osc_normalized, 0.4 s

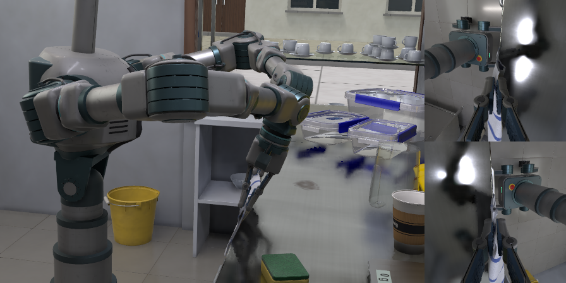R 416 -127 83, -34 0 -94, -94 -1 34, 3. L 413 121 83, -34 -1 -94, 94 1 -34, 2. Base. Camera 565 -1333 501, -18 96 -24, 98 19 3

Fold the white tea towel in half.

[0.528, 0.003, -0.126, -0.005, 0.213, -0.005, 0.89, 0.525, 0.003, -0.127, 0.002, 0.212, 0.005, 0.98, 0.000, 0.000, 0.000]
